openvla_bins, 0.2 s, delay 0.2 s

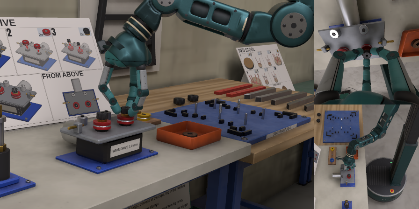R -67 6 1124, -6 98 21, 97 1 25, 21, tips 0 -18 152, 17 10 153, -16 9 153. Camera 356, 6 -98 -21

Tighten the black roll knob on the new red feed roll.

128 128 128 131 47 111 59 128 125 128 128 128 128 128 128 128
